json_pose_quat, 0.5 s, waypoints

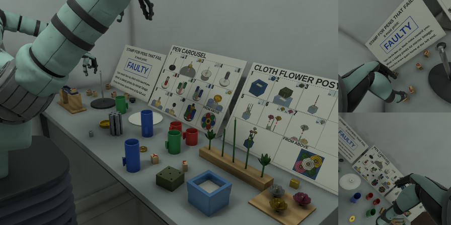R 452 -66 432, 0 0 -100, 100 0 0, 81, tips 13 -10 103, 18 89 104, 3 89 105. L 532 489 129, -1 -1 -100, -95 -31 1, 24, tips 12 -14 104, 13 -64 105, 5 -37 62. Base. Camera -44 -880 530, 56 73 -39, 79 -61 -1
{"right": {"position": [0.452, -0.066, 0.432], "rotation": [0.001, 0.707, 0.707, 0.000], "gripper": 0.081, "thumb": [0.013, -0.010, 0.103], "index": [0.018, 0.089, 0.104], "middle": [0.003, 0.089, 0.105]}, "left": {"position": [0.532, 0.489, 0.129], "rotation": [0.007, 0.809, -0.588, -0.002], "gripper": 0.024, "thumb": [0.012, -0.014, 0.104], "index": [0.013, -0.064, 0.105], "middle": [0.005, -0.037, 0.062]}, "base": [0.000, 0.000, 0.000]}

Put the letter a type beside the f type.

{"right": {"position": [0.453, -0.066, 0.432], "rotation": [0.000, 0.707, 0.707, 0.000]}, "left": {"position": [0.639, 0.563, 0.086], "rotation": [0.001, 0.871, -0.491, -0.002], "thumb": [0.013, -0.013, 0.104]}}
